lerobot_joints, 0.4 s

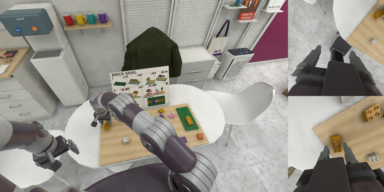R joints -34 67 10 54 0 49 53, 507 111 53, 0 0 -100, -33 -94 0, 48. L joints 20 -5 14 139 0 31 0, 265 264 237, 0 0 -100, 34 -94 0, 94. Torso joints 671. Base. Camera 18 -18 815, 64 -17 -75, -25 -97 0
{"right_j1.pos": -33.9, "right_j2.pos": 67.1, "right_j3.pos": 9.9, "right_j4.pos": 53.9, "right_j5.pos": -0.1, "right_j6.pos": 48.9, "right_j7.pos": 53.2, "right_grip.pos": 51, "left_j1.pos": 20.0, "left_j2.pos": -5.2, "left_j3.pos": 14.3, "left_j4.pos": 139.2, "left_j5.pos": 0.1, "left_j6.pos": 31.5, "left_j7.pos": -0.5, "left_grip.pos": 100, "t1.pos": 671.2, "forward.pos": 0.0, "left.pos": 0.0, "turn_left.pos": 0.0}

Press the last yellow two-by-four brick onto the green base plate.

{"right_j1.pos": -33.8, "right_j2.pos": 68.1, "right_j3.pos": 9.9, "right_j4.pos": 53.2, "right_j5.pos": -0.1, "right_j6.pos": 48.6, "right_j7.pos": 53.0, "right_grip.pos": 51, "left_j1.pos": 20.0, "left_j2.pos": -5.2, "left_j3.pos": 14.3, "left_j4.pos": 139.2, "left_j5.pos": 0.1, "left_j6.pos": 31.5, "left_j7.pos": -0.5, "left_grip.pos": 100, "t1.pos": 671.1, "forward.pos": 0.1, "left.pos": 0.1, "turn_left.pos": 0.0}
